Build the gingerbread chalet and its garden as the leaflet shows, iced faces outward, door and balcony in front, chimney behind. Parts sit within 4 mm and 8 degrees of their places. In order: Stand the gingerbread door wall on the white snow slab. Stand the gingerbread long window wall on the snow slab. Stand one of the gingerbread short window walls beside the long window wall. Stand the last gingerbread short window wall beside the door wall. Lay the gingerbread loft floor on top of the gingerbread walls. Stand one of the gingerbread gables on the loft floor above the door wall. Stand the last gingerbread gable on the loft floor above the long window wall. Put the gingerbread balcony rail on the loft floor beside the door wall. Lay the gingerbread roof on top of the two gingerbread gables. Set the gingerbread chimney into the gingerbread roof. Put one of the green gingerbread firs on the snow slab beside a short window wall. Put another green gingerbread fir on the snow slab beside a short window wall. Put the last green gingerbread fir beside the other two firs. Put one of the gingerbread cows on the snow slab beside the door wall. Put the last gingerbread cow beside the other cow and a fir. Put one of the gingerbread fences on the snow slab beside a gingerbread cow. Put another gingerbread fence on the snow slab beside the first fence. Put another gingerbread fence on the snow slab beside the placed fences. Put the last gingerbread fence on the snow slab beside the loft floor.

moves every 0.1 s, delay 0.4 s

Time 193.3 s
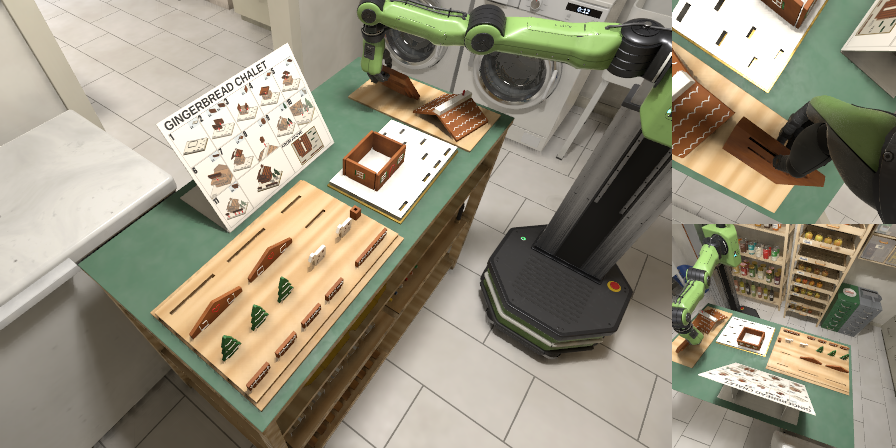C552 R535673536543567560459574447011t516536624i523563624m506562624r490543555e589629508

hold
hold
R501499499
R501500499
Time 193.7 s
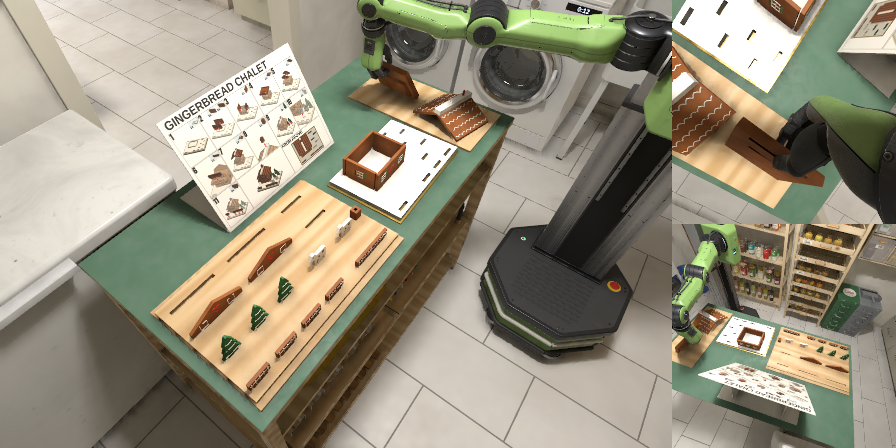C552 R535671536543567560459574447011t516536624i523563624m506562624r490543555e589626508

R501501499
R501502499e500505500
R501503499e500507500
R501503500e500507500
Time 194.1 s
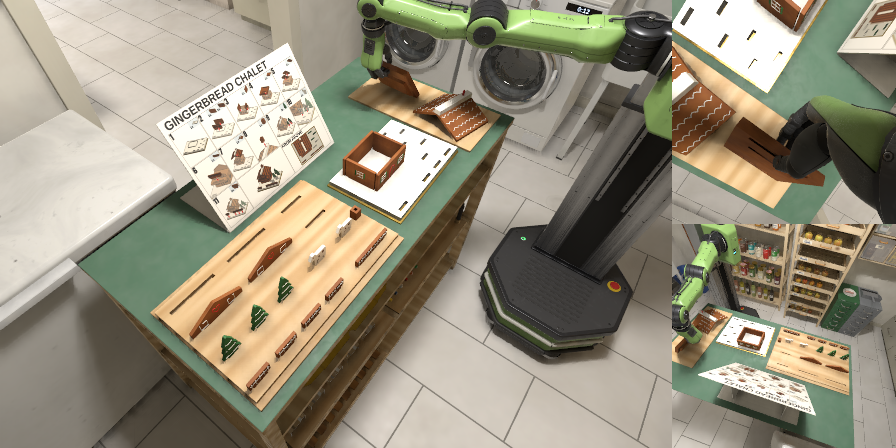C552 R535671536543567560459574447011t515536624i523563624m506562624r490543555e589626508

R501502500e500505500
R501502499e500504500
R501502499e500503500
Re500503500
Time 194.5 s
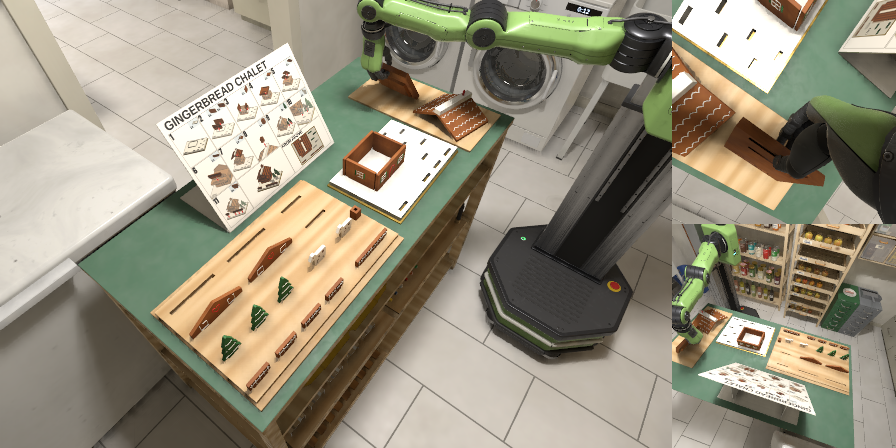C552 R535672536543567560459574447011t515536624i523563624m506562624r490543555e589627508

R501500500
hold
hold
hold
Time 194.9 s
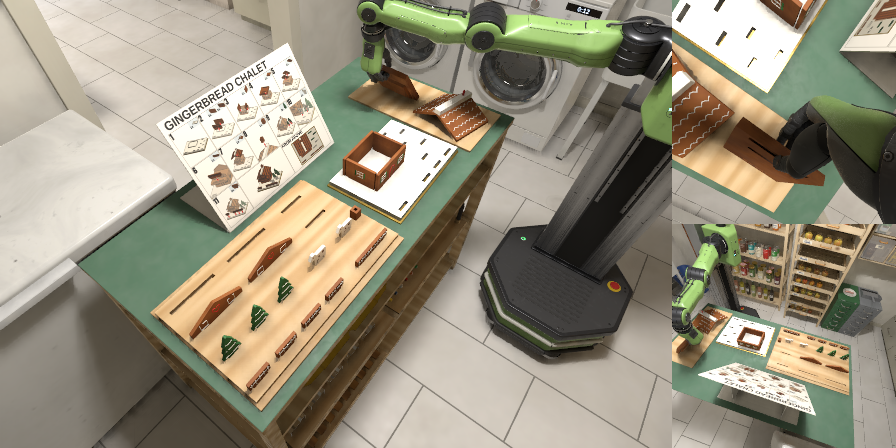C552 R535674536543567560459574447011t515536624i523563624m506562624r490543555e589629508

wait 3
R501499499
hold
R501500499t500510497i500497499m500497499
Rt500502500i500499500m500499500
Rt500499500i500501500m500501500
R501499500t500498500i500502500m500502500
hold
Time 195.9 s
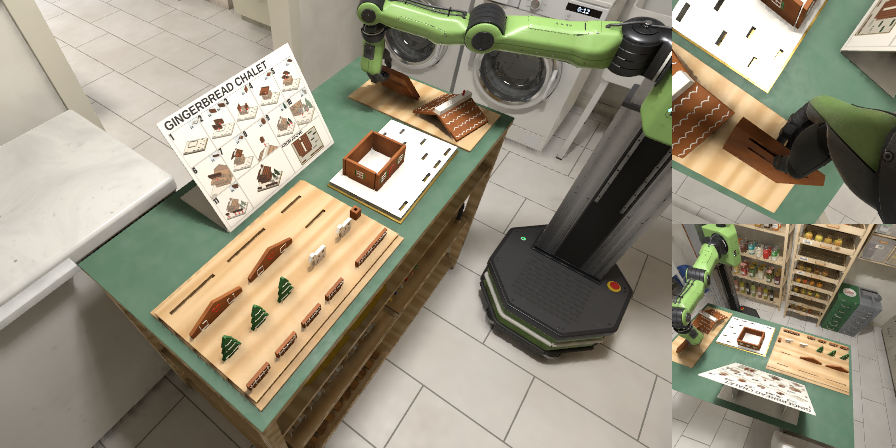C552 R535674536543567560459574447011t515537624i523563624m506562624r490543555e589629508

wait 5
R501501500
R500503500e500503500
R500503500e500505500
R500503500i499500500e500505500
R501504500e500504500
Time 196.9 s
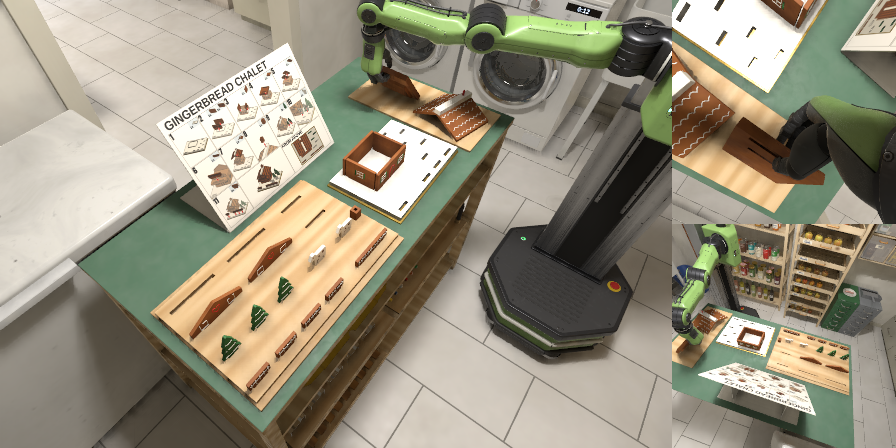C552 R535674536543567560459574447016t515534624i523566624m506565624r490543555e589629508

R501504500e500505500
R501504500e500505500
R500504500e500504500
R500503500e500503500
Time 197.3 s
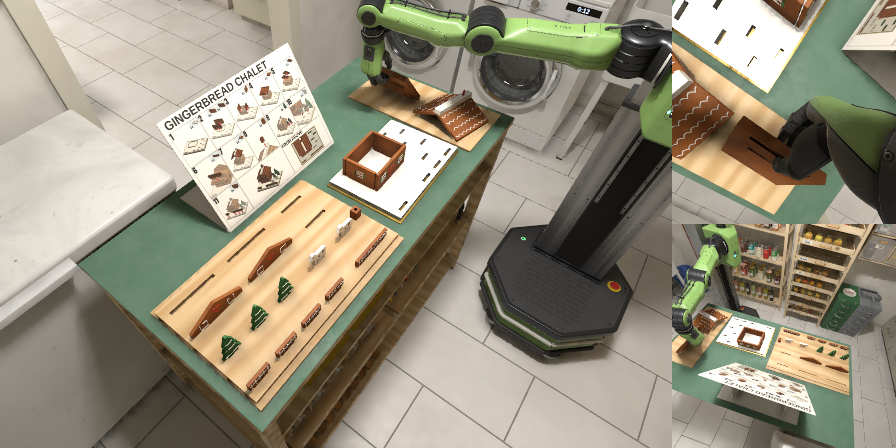C552 R535676536543567561459574447016t515534624i523566624m506565624r490543555e589631508

R501503500i501500500e500503500
R501502500e500503500
hold
hold
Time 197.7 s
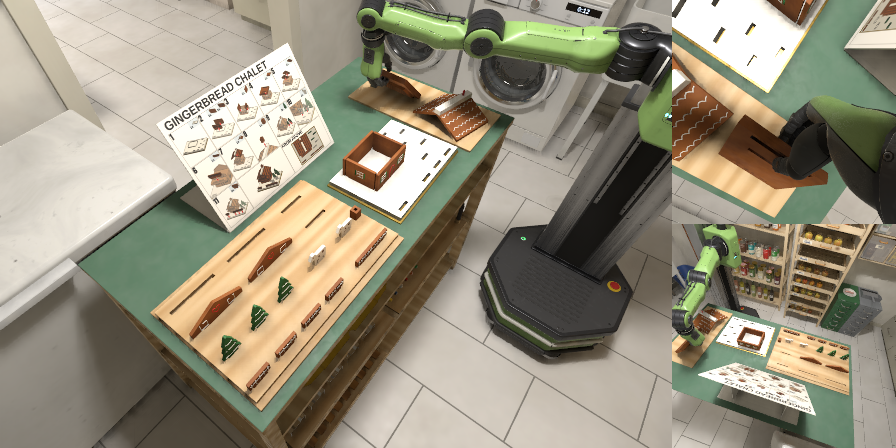C552 R535678536543567561459574447017t515534624i522566624m506565624r490543555e589633508

Rm499499499
Ri500499500
hold
hold
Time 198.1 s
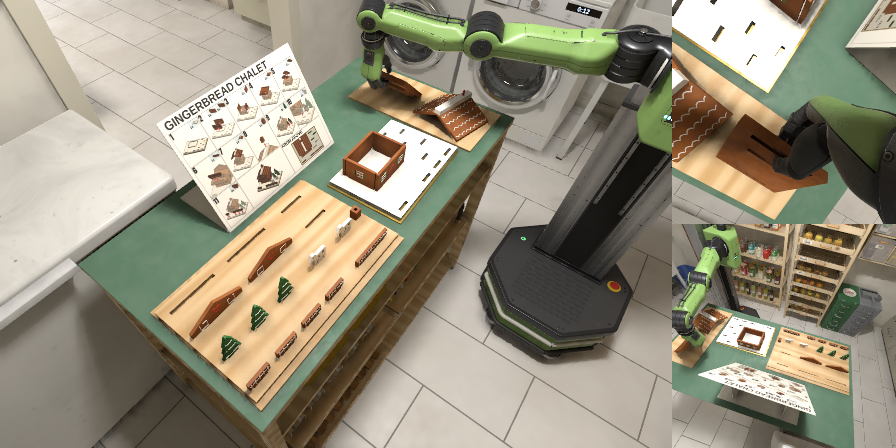C552 R535679536543567560459574447017t515534624i523566624m506565624r490543555e589634508

Rt500503501i500503501m501503502r500497511
Rt500503500
Rt500504500
Rt500505500
hold
Rt500504500
Rt500503498i500497499m500497499
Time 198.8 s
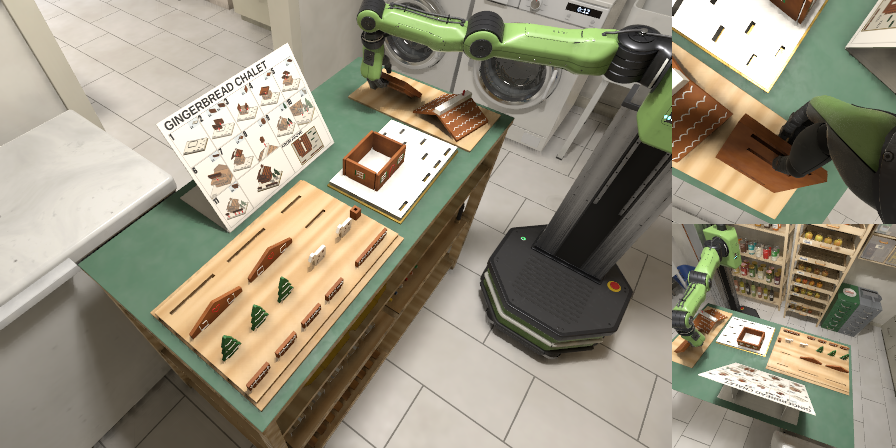C552 R535679536543567560459574447018t515536625i523569625m506568625r490540564e589634508

Rt501510496i500493499m500493498r500501498
Rt502516492i499490497m500490496r500500497
Rt502518492i499490497m500490496r500500497
Rr500500497
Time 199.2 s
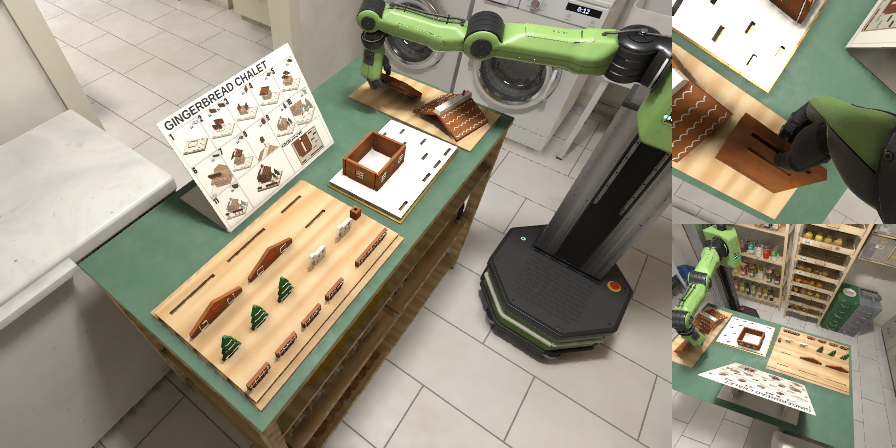C552 R535679536543567560459574447013t515541624i524569625m506569626r490540566e589634508

Rt501516494m499491497r500500497
Rr500500497
Rr500500497
R500500500
Rt502518492i499490497m500490496r500501497
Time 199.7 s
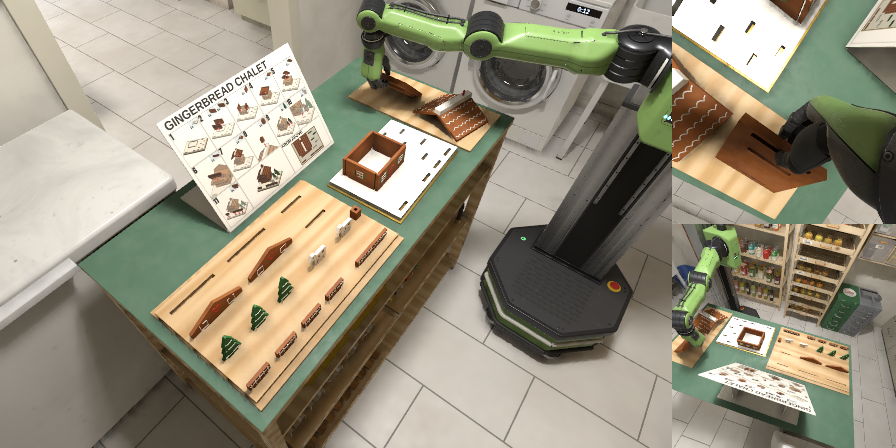C552 R536679536543567561459574447010t516543623i524568625m507567625r490540562e589634508

Rm500489496
Ri498489497r500501498
Rr500501499
hold
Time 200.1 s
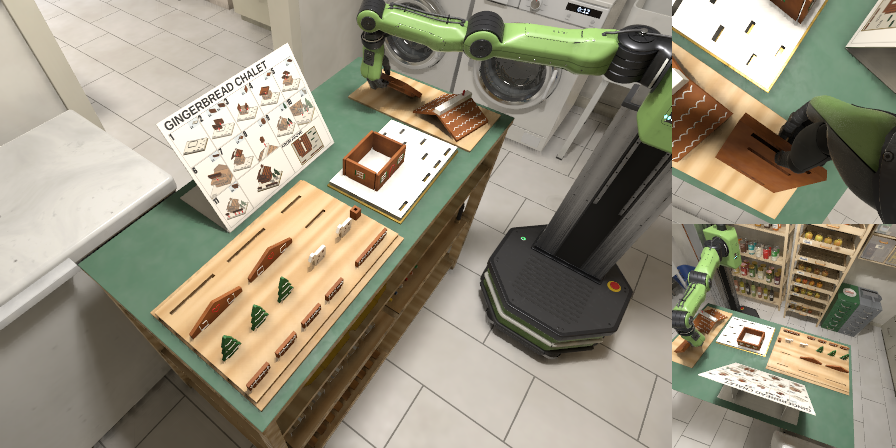C552 R535679536543567561459574447010t515543623i524568625m506567625r490541559e589634508

hold
Rr500501499
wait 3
R500498499
R500494499e500495500
R500489500e500489500
R500484500e500483500
R501478499e500480500
R501474499e500479500
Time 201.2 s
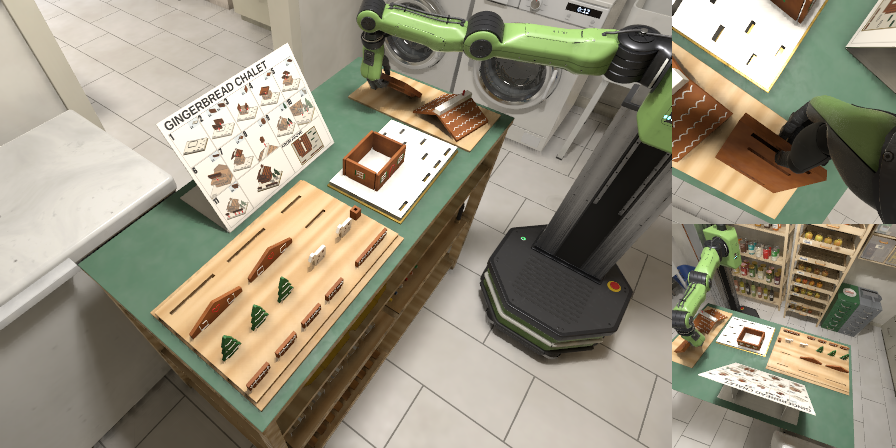C552 R535679536543567561459574447009t515543623i523567625m507567625r490543556e589634508

R501471500e500479501
R501474500e500479500
R500477499e500479500
R500477499e500479499
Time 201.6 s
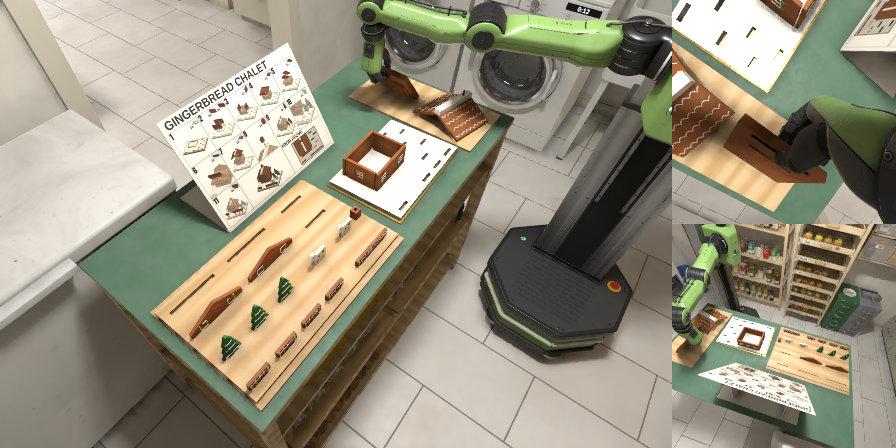C552 R535672536543567560459574447008t516543623i523567625m507566625r490543556e589628508

R501476499e500479500
R501478500e500480500
R501479500e500480500
R501478499e500480500
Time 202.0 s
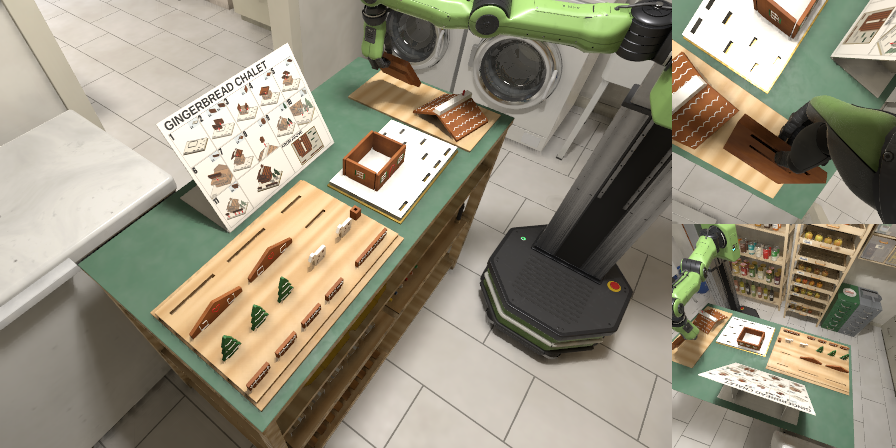C552 R535661536543567560459574447008t516543623i523567625m507566625r490543556e589618508

R501478499e500480500
R501478499e500480500
R501478499e500480500
R501478500e500480500
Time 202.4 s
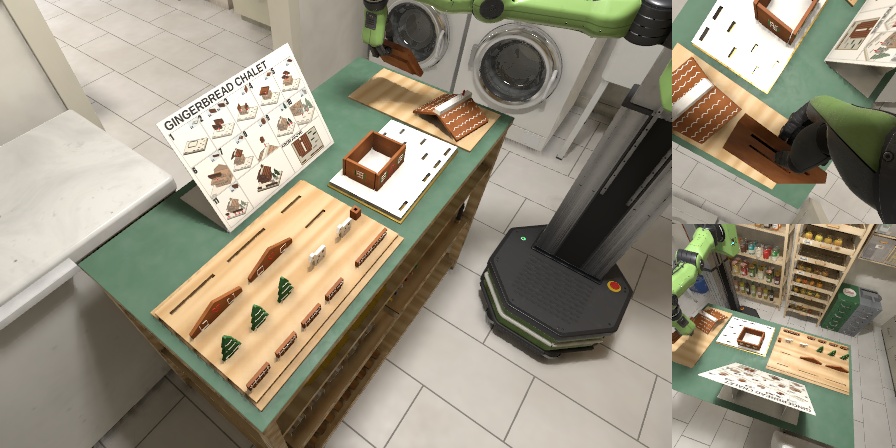C552 R535652536543567560459574447008t516543623i523567625m507566625r490543556e589609508

R500478500e500480500
R500478499e500479500
R501478499e500479499
R501478499501500499500e500479500
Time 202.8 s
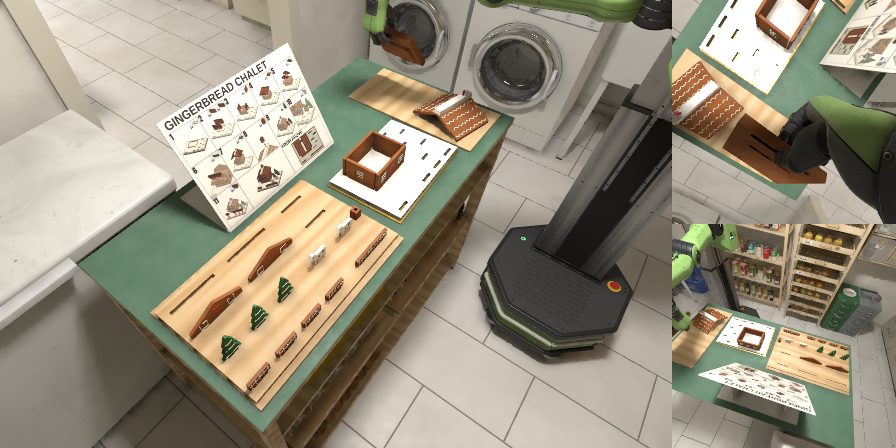C552 R535643536543567560459574447008t516543623i523567625m507566625r490543556e589600508

R501478500e500479500
R501481499e500478499
R501487499e500483500
R501493499
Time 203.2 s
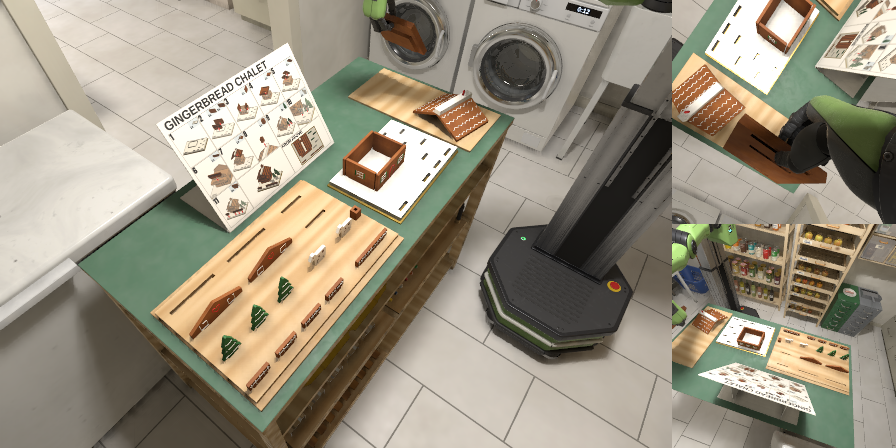C552 R535634536543567560459574447008t516543623i523567625m507566625r490543556e589591508

hold
hold
R501495500
R501489500e500491500
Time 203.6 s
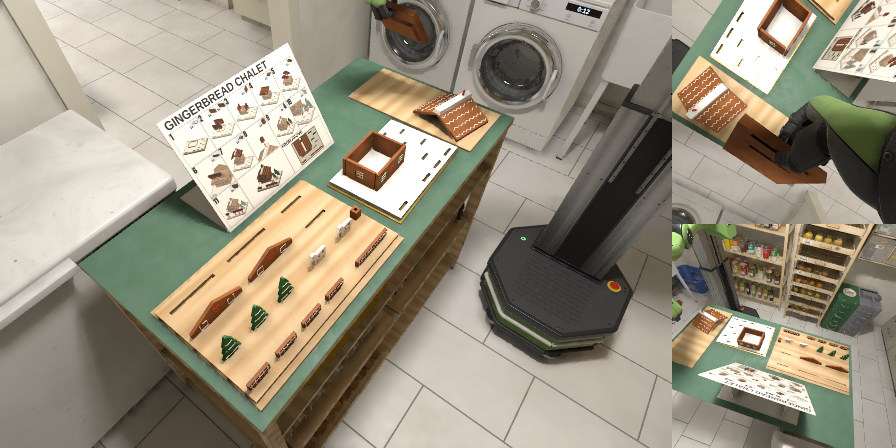C552 R535627536543567561459575447008t516543623i523567625m507566625r490543556e589582508

R501481499e500481500
R501475499e500476500
R501474499e500477500
R501477499e500478500
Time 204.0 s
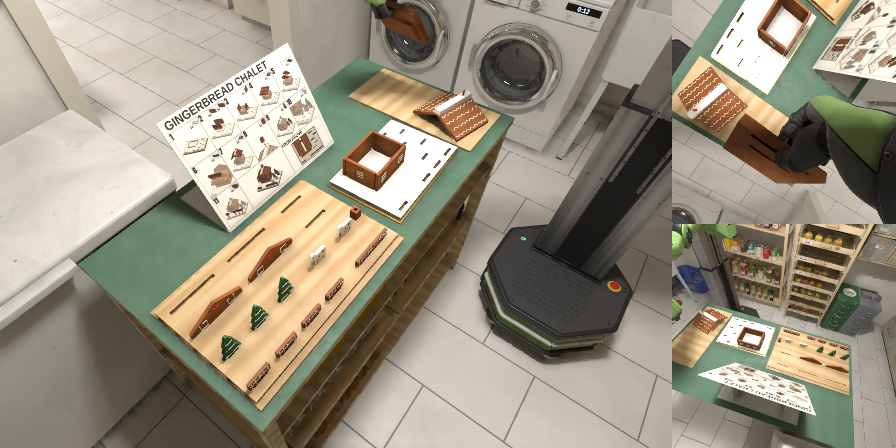C552 R535626536543567561459575447008t516543623i523567625m507566625r490543556e589582508

R501485499e500484500
Rt501517493i500490498e500494500
hold
hold
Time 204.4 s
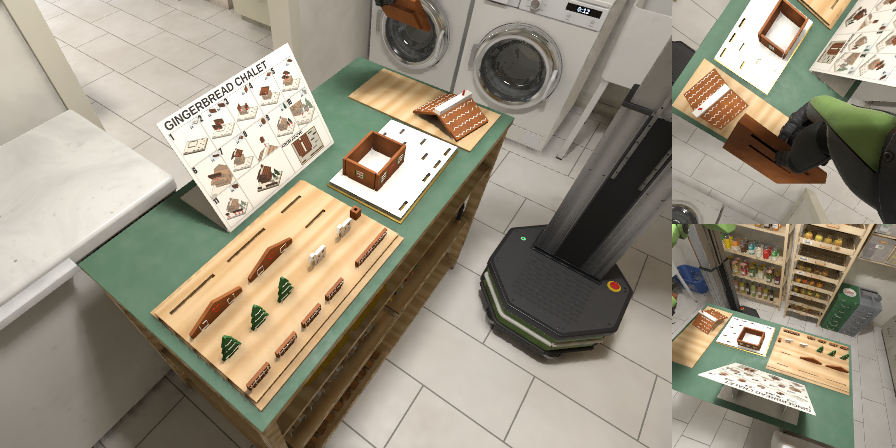C552 R535617536543567561459574447008t516543623i523567625m507566625r490543556e589573508

hold
R501497500
R501498499
R500500496501499499500
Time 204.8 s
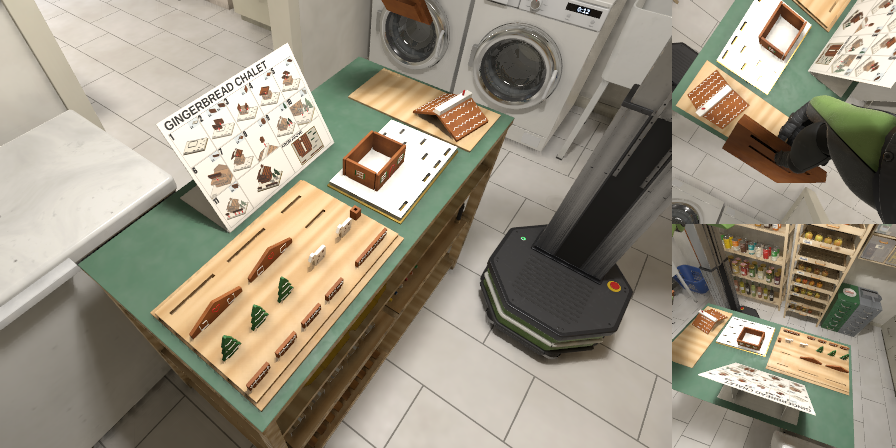C552 R535613536543567561459575447008t516543624i524566625m507566625r490543556e589568508

R499501492502497498500
R498503488503495497500
R497505484504494497500
R497507480505493497500
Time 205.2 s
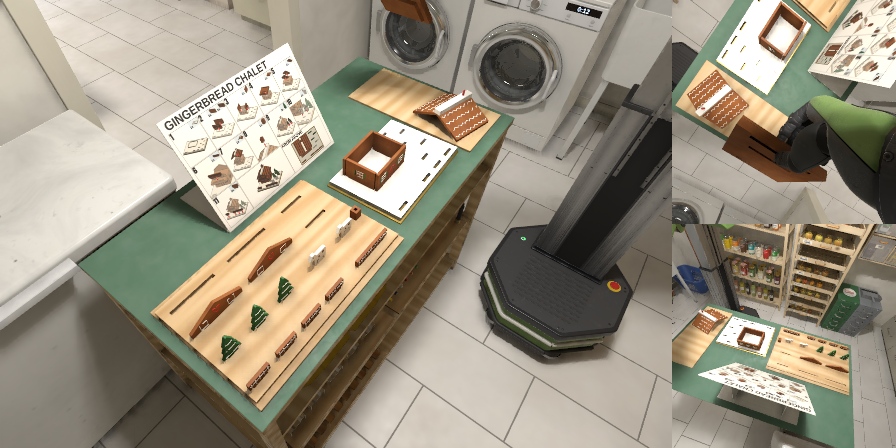C552 R535613536543567561459575447009t515542624i524566625m507566625r490543556e589568508

R496509477506491496500
R496511477506490496500
R496511477505490497500
R496510476505490498500
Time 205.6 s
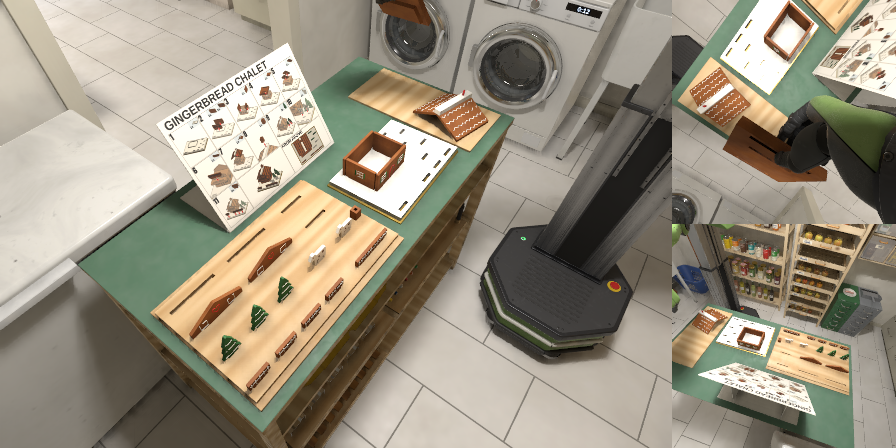C552 R534615532541563566465578448009t515542624i524566625m507566625r490543556e588571504

R497510476505490498500
R497511476504489498500
R497511476504489498500
R498511476504489499500e503519488
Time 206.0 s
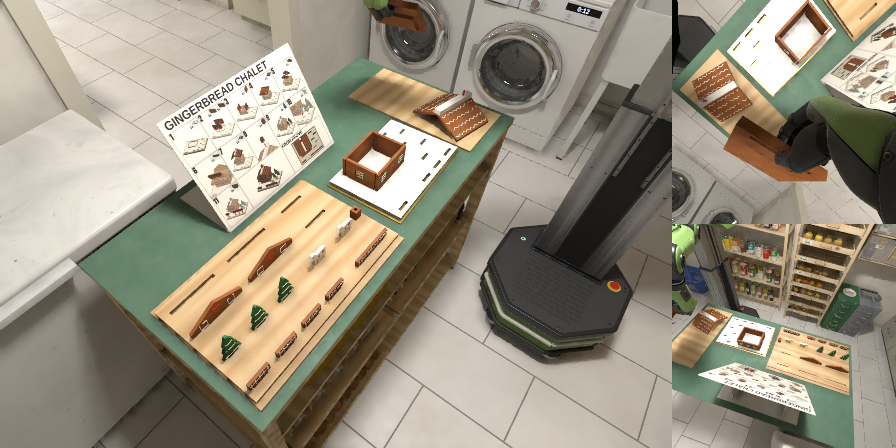C552 R532620523533556576475583450009t515542624i524566625m507566625r490543556e587578497

R498511477503489499500e503523490
R500512476503489499500
R499510476503489499500
R500511477503489499500t502519492m499491497e505517491
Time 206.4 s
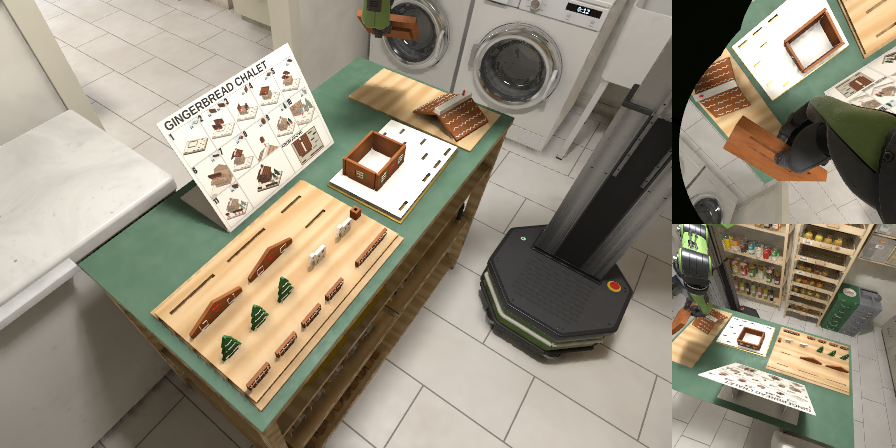C552 R530625513522550584486586452009t515542624i524566625m507566625r490543556e588585491

R501511478502489500500e505521493
R501511478502489500500
R500508479502489500500
R501510480502489500500e506515494
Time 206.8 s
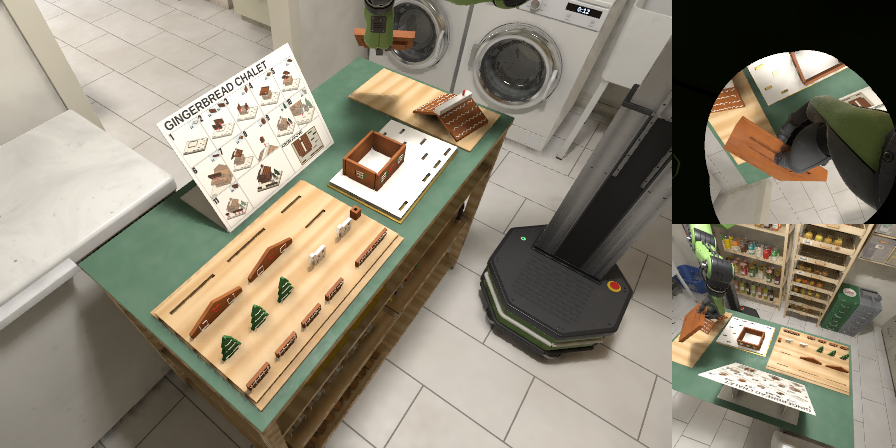C552 R529630503508547588494588453009t515542624i524566625m507566624r490543556e590593487

R502510480501489500500e506519495
R503511480501489500500
R502508481501489500500
R504509481501489500500
